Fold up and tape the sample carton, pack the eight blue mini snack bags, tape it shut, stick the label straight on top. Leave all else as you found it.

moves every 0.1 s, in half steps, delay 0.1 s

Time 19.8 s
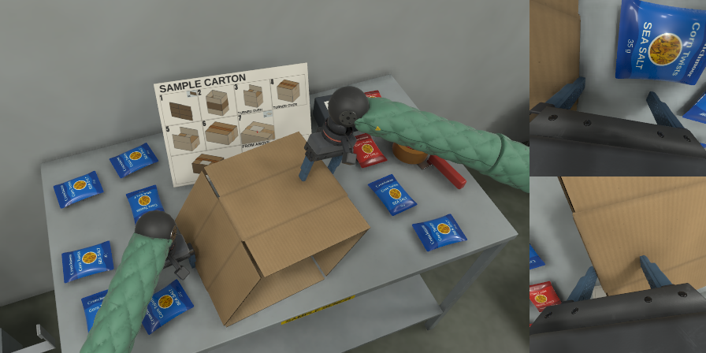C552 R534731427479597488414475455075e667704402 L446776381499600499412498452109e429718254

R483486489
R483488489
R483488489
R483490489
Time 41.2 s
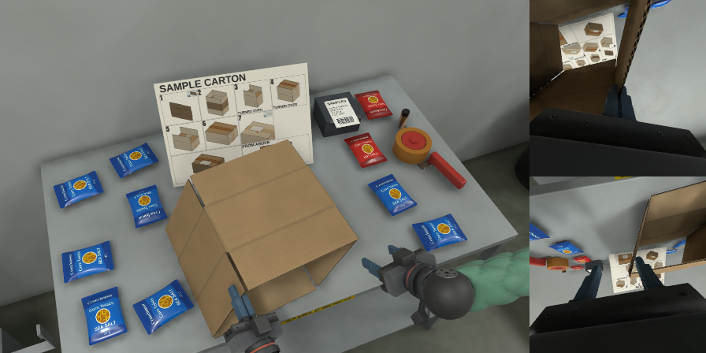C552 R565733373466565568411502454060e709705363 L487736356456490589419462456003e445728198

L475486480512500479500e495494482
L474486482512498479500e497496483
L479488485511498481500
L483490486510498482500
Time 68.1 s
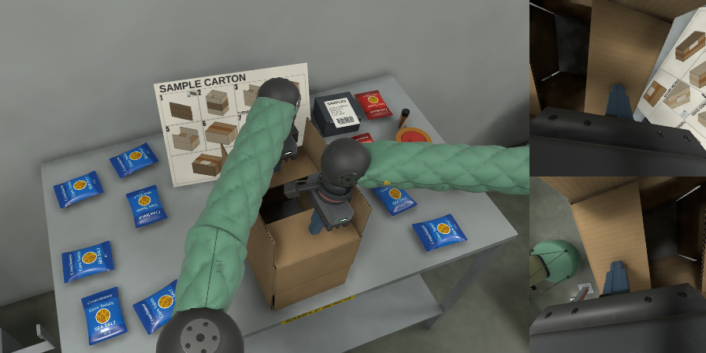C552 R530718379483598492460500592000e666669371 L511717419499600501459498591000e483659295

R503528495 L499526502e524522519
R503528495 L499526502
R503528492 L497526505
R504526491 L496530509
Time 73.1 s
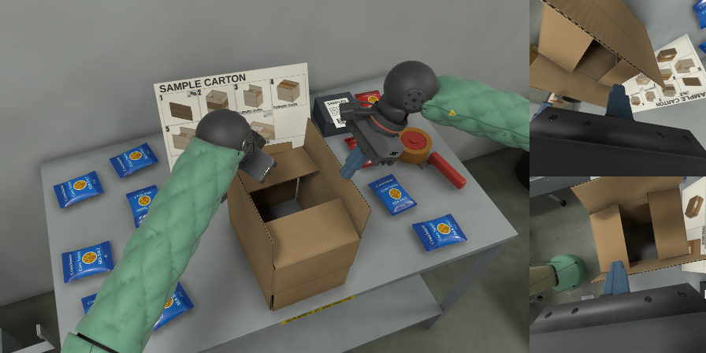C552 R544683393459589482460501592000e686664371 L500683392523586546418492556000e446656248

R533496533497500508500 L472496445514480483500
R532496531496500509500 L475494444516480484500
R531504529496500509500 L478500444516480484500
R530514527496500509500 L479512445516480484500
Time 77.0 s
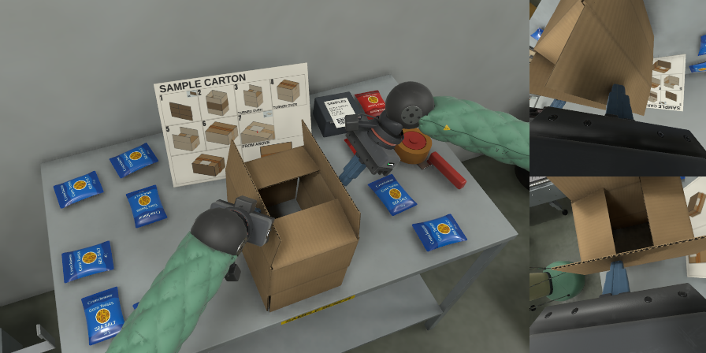C552 R544701400452585478460501592000e690677371 L500699378524571566406500534000e436669226

L503496499
hold
hold
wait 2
R499498494 L512496501503502499500
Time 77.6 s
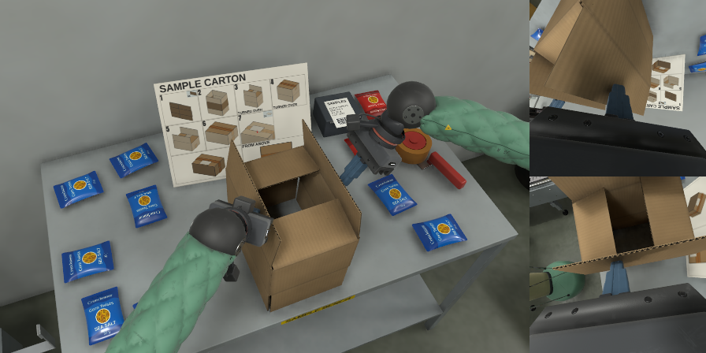C552 R544700400452585478460501592000e690677371 L500699378524571566406500534000e436669226

R496500492 L516496501
L516496501
R493502493 L515498503
R491502492 L517498504
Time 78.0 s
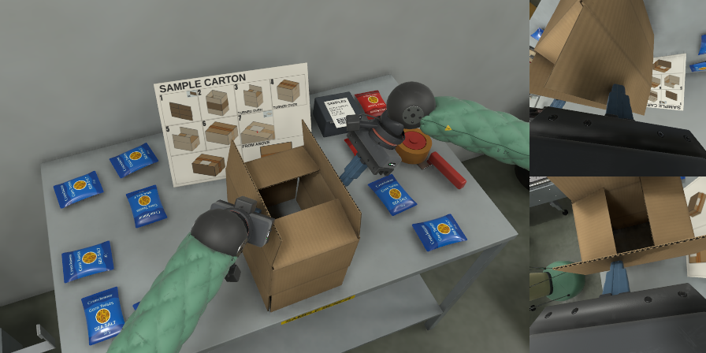C552 R544700399452585479460501592000e690677371 L501699378524571566406500534000e436669226

R490500490 L517498504
R490500490 L518496505
R504498498 L504496498500500500500
hold
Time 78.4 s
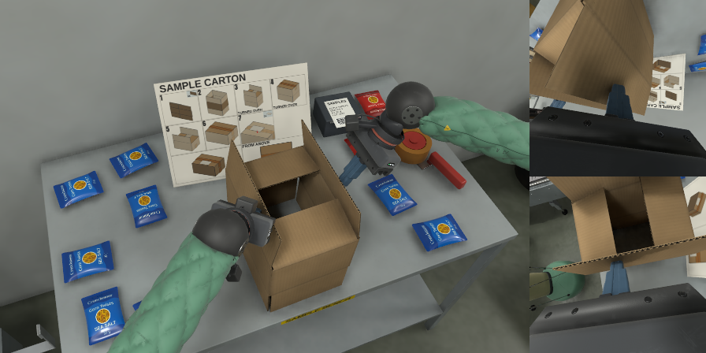C552 R544700399452585479460501592000e690677371 L501699379523571566406499533000e436669226

L506496499501502498500
hold
hold
hold
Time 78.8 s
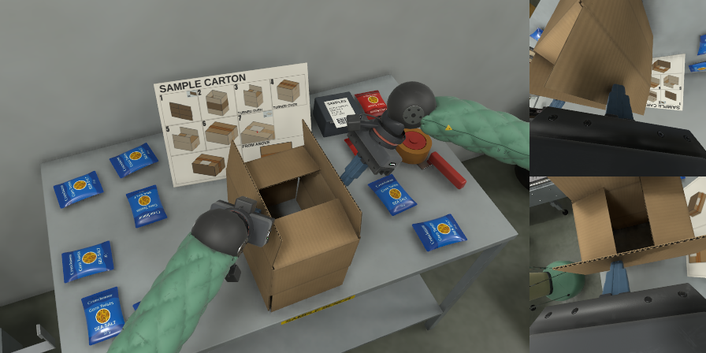C552 R545700400452585478460501592000e690677371 L501699378523571566406500534000e436669226

R504492498 L502490497501502498500
R508486498499498504500 L495482494501504498514
R511480502 L489476495499508502508
R512478511499500504500 L489472498494512505516
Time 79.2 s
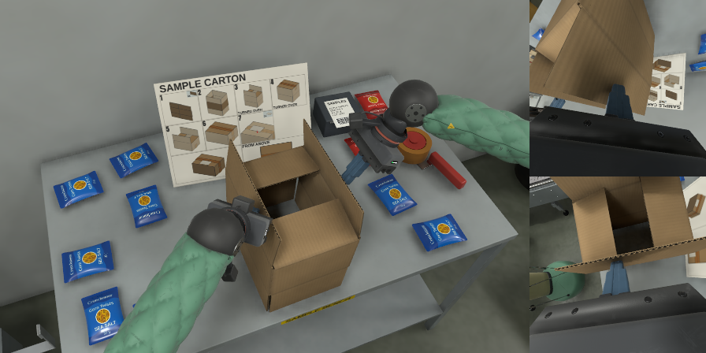C552 R546699400451584478459500591000e691677371 L499697378525571565407500536014e436669225

R507472522499500504500 L496472502490518510500
R505470532498500506500 L498472506488524511522
R499468533497500505500 L500474507487526513500
R498468535497500505500 L500472507485526514511
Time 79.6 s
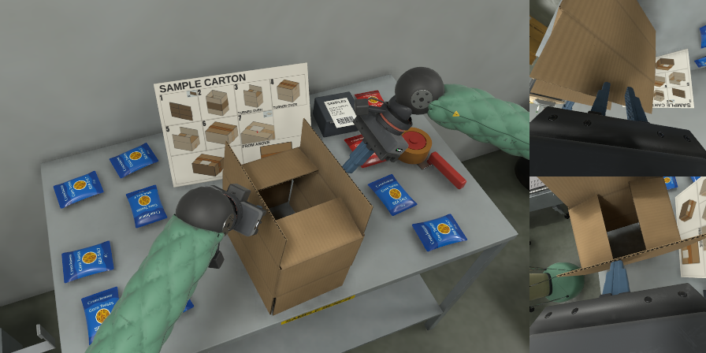C552 R546693406448582477460500591000e690676371 L497692379529578555414497550028e438665230

R495468533498500506500 L498470506485526514500
R492470533498500506500 L500470507485526514512e524476560
R481480528499500504500 L502476508485524514500e526476561
R470490523 L505478513487524515514e528480565
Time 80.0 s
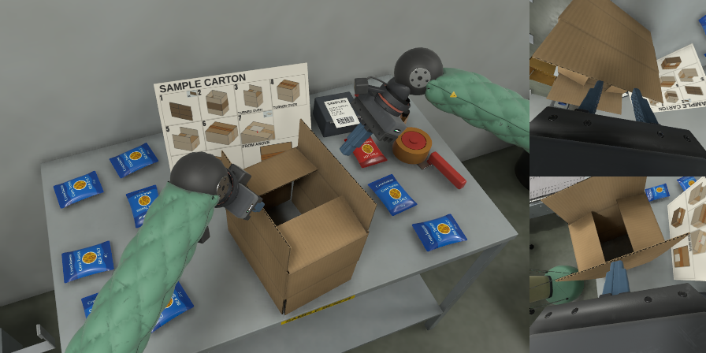C552 R543689413445580475459500591000e685675371 L497687380529586541425494566051e441660239

R469496517 L514486519485526514500e534484574
R474502514 L521494522485526514516e540486580
R482502509 L534500525485526514500e545488584
R489496509 L539498531487524515516
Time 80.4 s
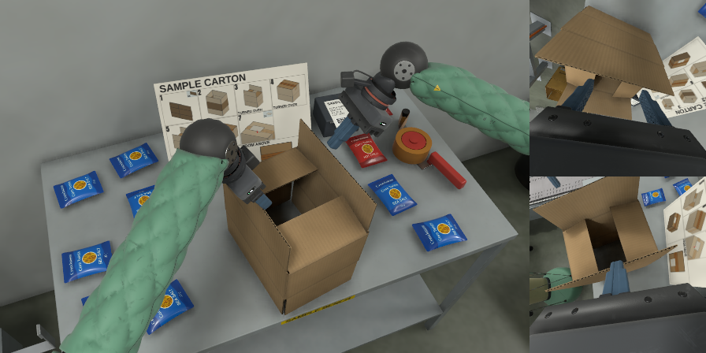C552 R537689416445580475459500591000e678674371 L500686385527592527439495579081e447656251

R496496502 L542500534487526515500
L542504534487526515511
L539520529487522513500
L533536523489518512500
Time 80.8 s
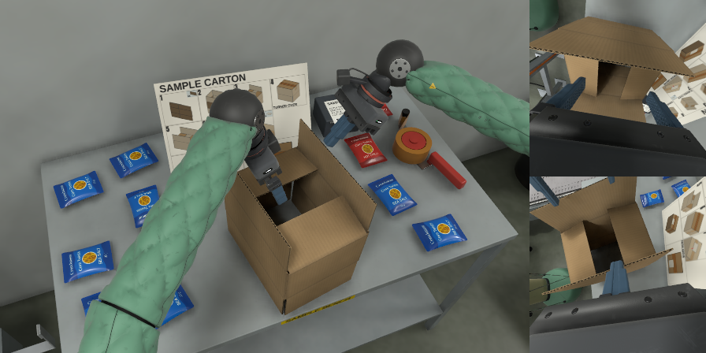C552 R536689417445580476459500591000e677674371 L508688392522597514454498589108e456653265

L520552514493512507500e534520550
L510560507498506503500e519528530
L503562499
L502560497
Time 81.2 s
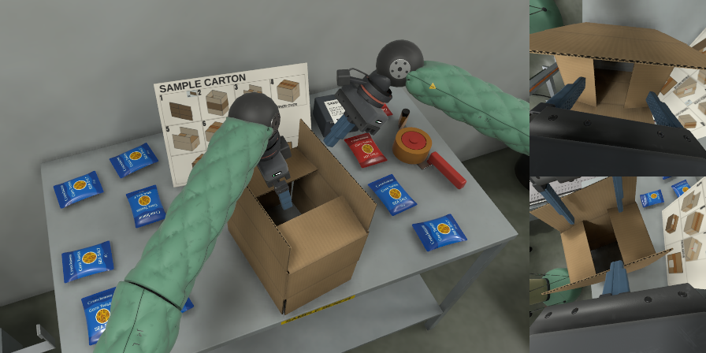C552 R536689417445580476459500591000e677673371 L510700394519598509459499591108e459657270

L501562498
R501496498 L502558501
L500554500e512530518
Re478508500 L499544497
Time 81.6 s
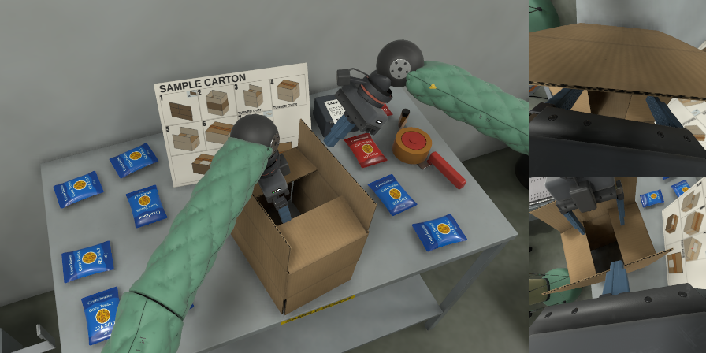C552 R536689417445580476459500591000e677674371 L510713394519598509459499591108e458663270

L498530496
L501518498
L502512497
hold
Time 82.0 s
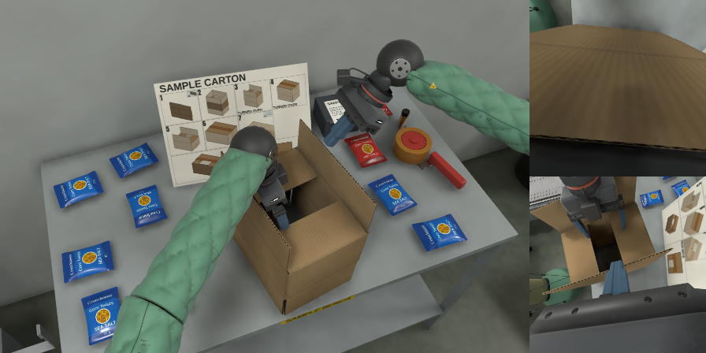C552 R536689417445580476459500591000e677673371 L510718394519598510459499591108e458664269

hold
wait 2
R500498500499498502500
R499500502497496505500
R498502503497494508500
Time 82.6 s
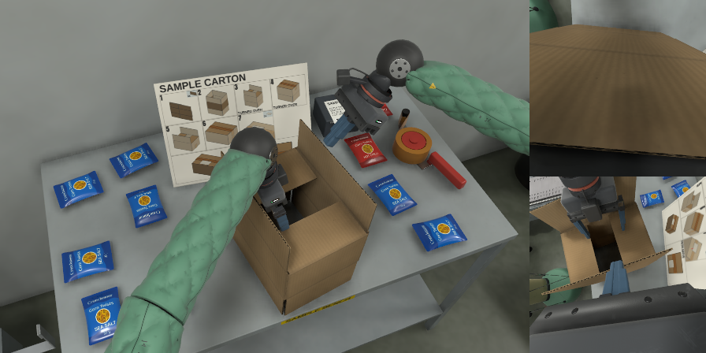C552 R536689417445579475459500591000e677674371 L510718394519598510459499591108e458664269

R498502506496492509500
R497500505496490509500
R495500507496490509500
R495500504496490509500
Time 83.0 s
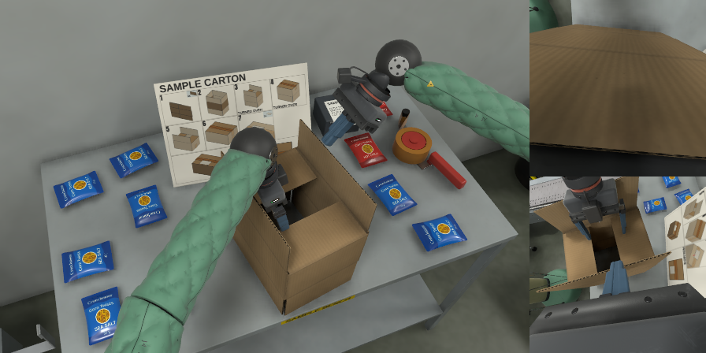C552 R535690418442575469453500588000e675678371 L510718394519598509459499591108e458664269

R497502505496492509500
R498502503496492509500
R499500502495494507500
R500500500498496503500
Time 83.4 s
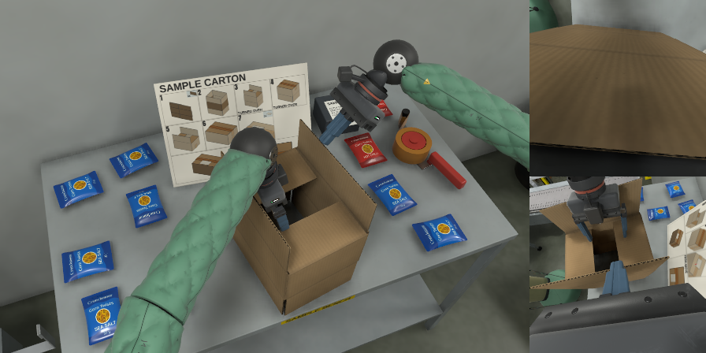C552 R534691420439570463448500585000e672681371 L510718394519598510459499591108e458664269

R501500498
R501500498
R501500498
R501502498
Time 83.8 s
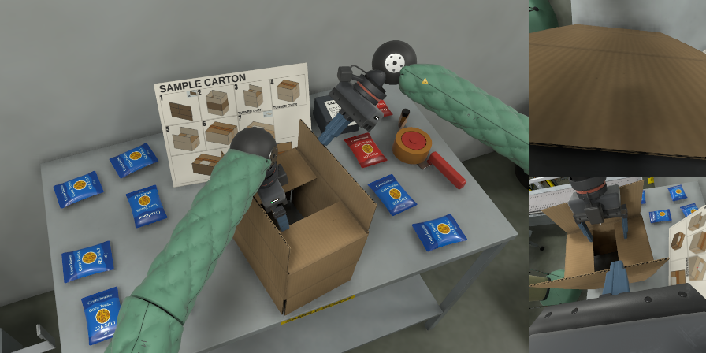C552 R534691420439569462447500585000e672681371 L510718394519598510459499591108e458664269

hold
R504500498
R504502498
hold
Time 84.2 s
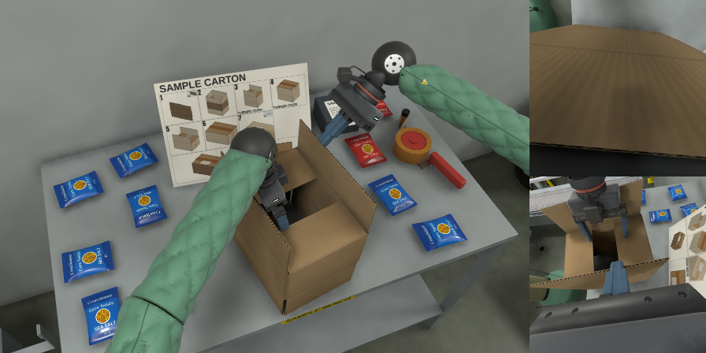C552 R534692420439569462447500585000e672681371 L510718394519598510459499591108e458664269

R501502498
R499504497
R501506496
R502506497
R502498497
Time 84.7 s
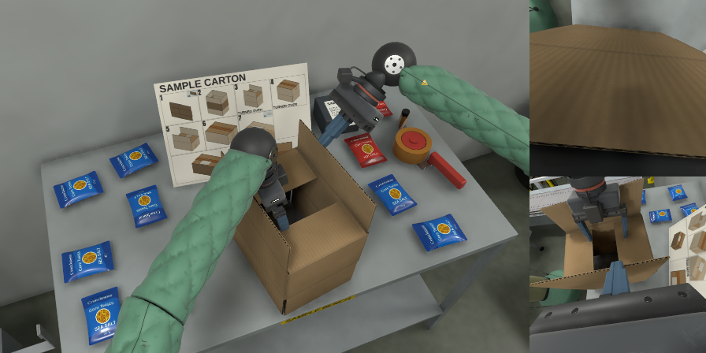C552 R534692420439569462447500585000e672682371 L510718394519598510459499591108e458664269

R501496498
hold
hold
R502496497
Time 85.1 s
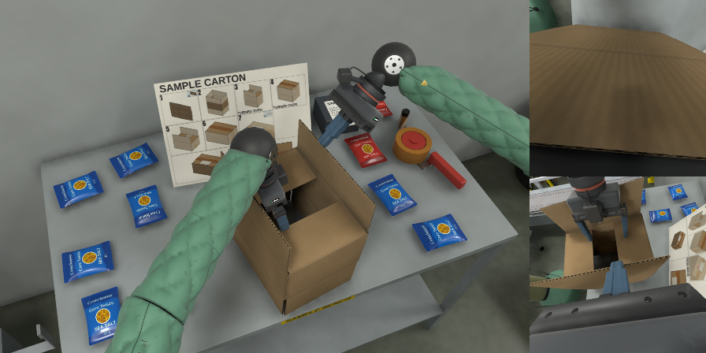C552 R534692420439569462447500585000e672682371 L510719394519598509459499591108e458664269

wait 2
R501502498
R501504498
R498506499
R497504498
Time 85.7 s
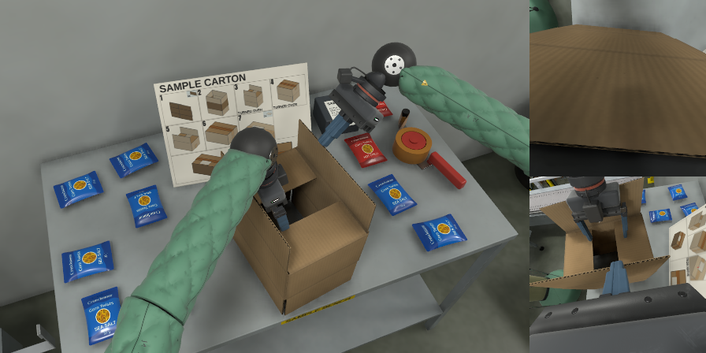C552 R534692420439569462447500585000e672682371 L510718394519598510459499591108e458664269

R493504495
R493504493500500500500
R491504492
R490504490
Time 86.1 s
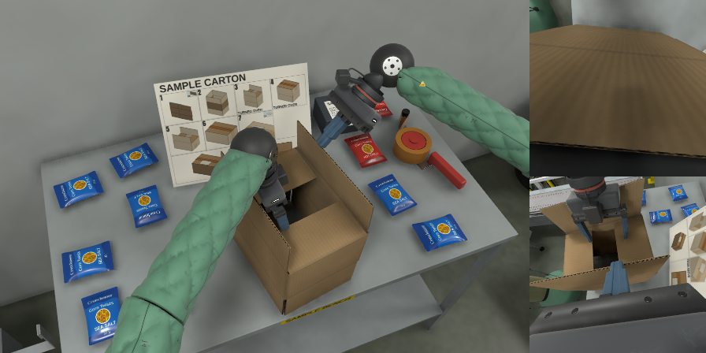C552 R532693419439569462447500585000e671682371 L510718394519598509459499591108e458664269

R488504489
R488504489
R487504491
R486504488
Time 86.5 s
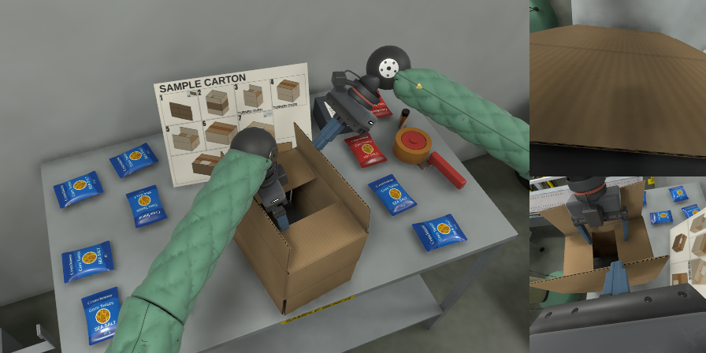C552 R530693418439569462447500585000e670682371 L510718394519598509459499591108e458664269

R485506487
R483506486
R485508487
R486508488
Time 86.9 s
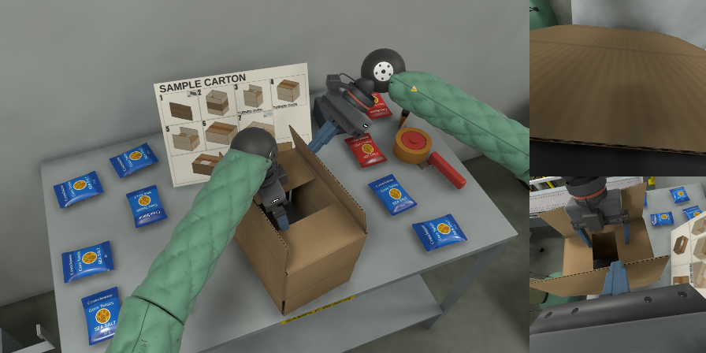C552 R527694416439569462447500585000e668683370 L510718394519598509459499591108e458664269

R486510488
R483510489
R485512490
R486512488
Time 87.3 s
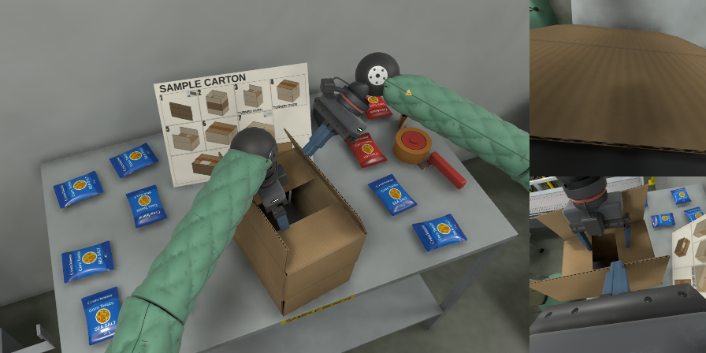C552 R524695414439569462447500585000e666683370 L510718394519598509459499591108e458664269

R486512488
R485512487
R486512488
R488512489
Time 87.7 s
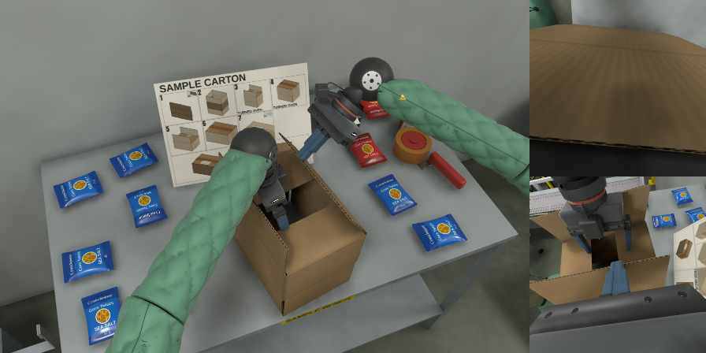C552 R521697413439569462447500585000e664684370 L510718394519598509459499591108e458664269

R491510492
R493508493
hold
hold
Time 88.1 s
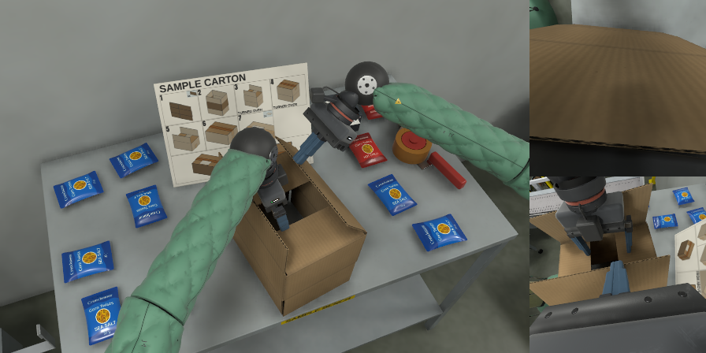C552 R520698412439569462447500585000e663685370 L510718394519598509459499591108e458664269

hold
R499504497
R499508497
R501514498
R504518498
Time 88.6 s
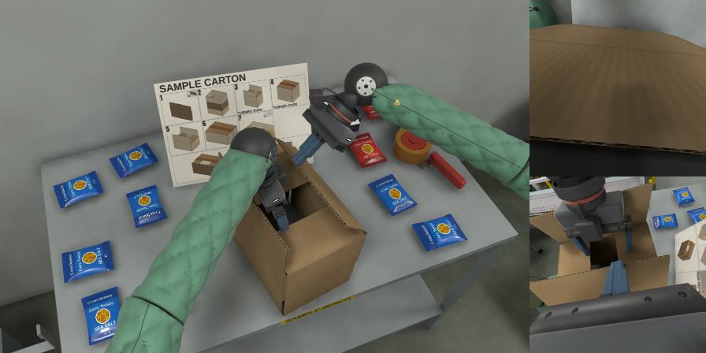C552 R520699412439569462447500585000e663685370 L510718394519598510459499591108e458664269

R507520500
R509518501
R509518501
R509518501
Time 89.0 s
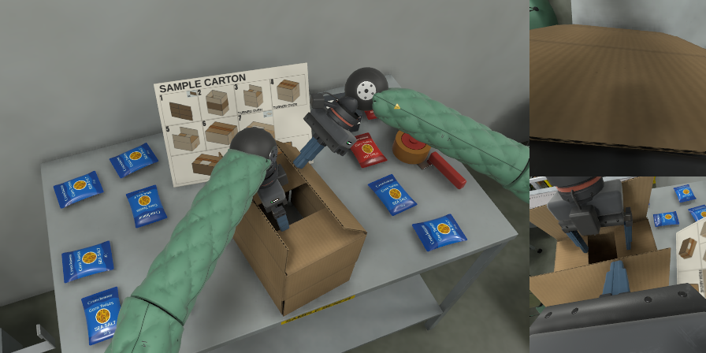C552 R521703412439569462447500585000e664687370 L510718394519598510459499591108e458664269

R508518503
R506518502
R504520501
R501520498
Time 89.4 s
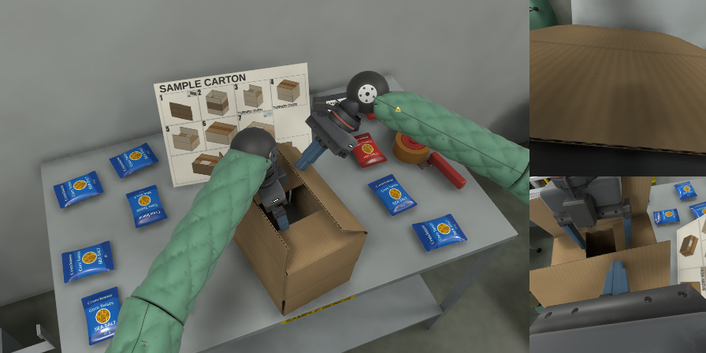C552 R522706413439569462447500585000e665689369 L510718394519598510459499591108e458664269

R498518496
R495516494
R495516494
R495518494
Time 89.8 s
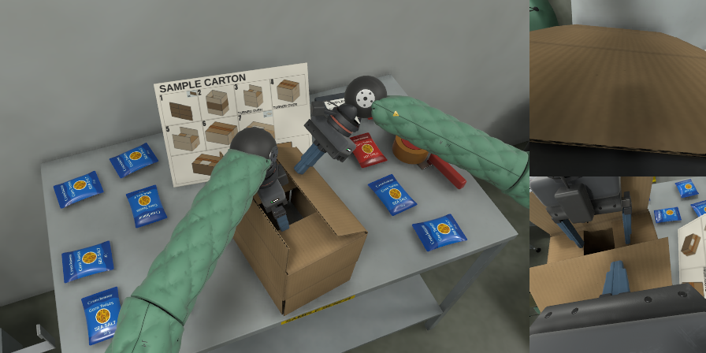C552 R521709412439569462447500585000e665690369 L510718394519598510459499591108e458664269

R496518495
R496518495
R499518494
R501518496
